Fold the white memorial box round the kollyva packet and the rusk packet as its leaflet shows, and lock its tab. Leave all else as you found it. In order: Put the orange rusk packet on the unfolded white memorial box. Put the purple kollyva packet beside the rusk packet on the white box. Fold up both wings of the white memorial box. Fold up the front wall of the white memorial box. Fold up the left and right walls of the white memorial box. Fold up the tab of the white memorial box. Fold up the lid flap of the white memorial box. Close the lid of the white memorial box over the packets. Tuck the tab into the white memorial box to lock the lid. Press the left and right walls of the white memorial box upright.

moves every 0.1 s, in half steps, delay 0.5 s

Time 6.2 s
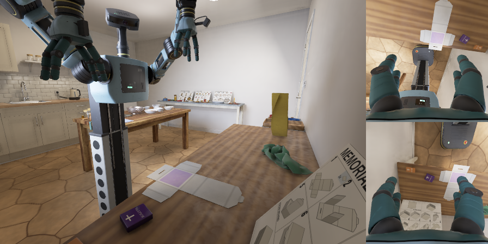C512 R432493362500600500542500591111t519434631i519566631m481566631r481434631e368430402 L505470428500600500458500409112t519566631i519434631m481434631r481566631e487449494

L574598543499458484500e581554559
L578622552497452483500e587570572
L574644564495450483500e586580586
L560662575491448482500e584592602
L537674590489448484500e574598612
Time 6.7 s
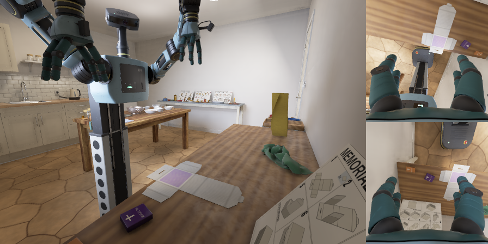C512 R433493361500600500542500591111t519434631i519566631m481566631r481434631e368430402 L512476429504600501468502405112t519566631i519434631m481434631r481566631e495452499

L509680599484450487500e561606626
L481680608483452493500e544604630
Re500500498 L452672611480456499500e527602635
L426656611479460504500e511596634
L404636607478464510500
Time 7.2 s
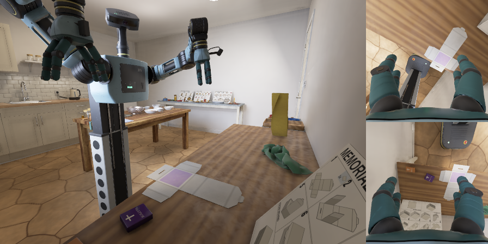C512 R433493361500600500542500591111t519434631i519566631m481566631r481434631e368430402 L528506442517599501504500400112t519566631i519434631m481434631r481566631e512468516

L391612601477468514500
L389588590479472517500
L395564577483476517500
L410544561487482516500
L431526545492486513500
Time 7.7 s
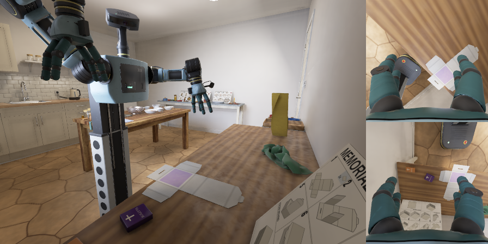C512 R433493361500600500542500591111t519434631i519566631m481566631r481434631e368430402 L522536460521598494531487406112t519566631i519434631m481434631r481566631e518487542

L457514527494492509500
hold
hold
hold
hold
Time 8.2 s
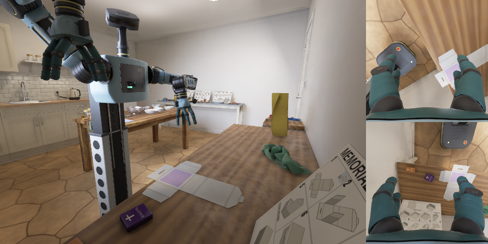C512 R433493362500600500542500591111t519434631i519566631m481566631r481434631e368430402 L502551476513598484549479415112t519566631i519434631m481434631r481566631e514496560

R498552479500474500500e485548449 L498516514
R498606453500448500500e481586409 L496534526
R500652433500424500500e489604390 L494550533
R501670423498416500500 L494554533
R501676423498412500500 L494556535
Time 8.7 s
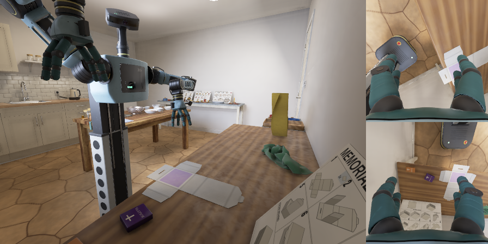C512 R433493361500600500542500591111t519434631i519566631m481566631r481434631e368430402 L499553478511598482552479417112t519566631i519434631m481434631r481566631e513496561

R501676427498412500500 L495556540
R499676427498410500500 L495556542
R499676427496410499500 L495556542
R497678424496410499500 L495556538
R497678422496412499500 L495558538
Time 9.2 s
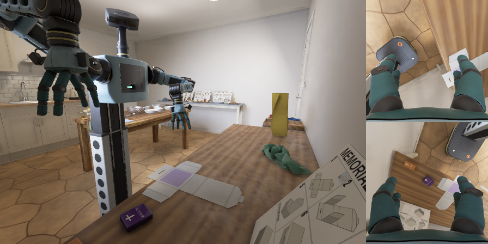C512 R433519349500600501499499600111t519434631i519566631m481566631r481434631e367447384 L498561483511598482552479417112t519566631i519434631m481434631r481566631e510499567

R497678422496412499500 L495558538
R499668427496416497500 L495554538
R496626451496438499500 L495538530
R497572473 L497522520
hold
